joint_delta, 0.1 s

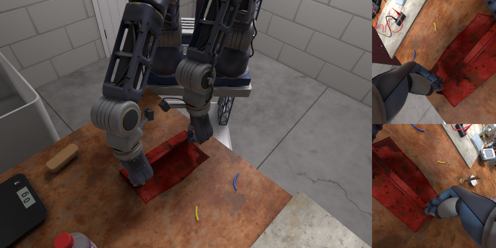R joints -4 38 -18 93 29 45 -68, 721 -188 916, -32 -26 -91, 72 57 -41, 0, tips 13 33 105, 19 42 105, 4 42 105, -11 38 102. L joints -21 25 6 115 -24 37 84, 605 -43 916, -31 -25 -92, -71 -57 40, 0, tips 13 -33 105, 19 -42 106, 4 -40 105, -11 -38 103. Torso joints 500. Camera 1020 -93 1475, -64 5 -76, 2 100 5

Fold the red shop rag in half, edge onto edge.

R468557485437473528556500t502522490i498487494m500495497r500500500 L567543526474545485416501t502479491i497515493m500505497r500500500
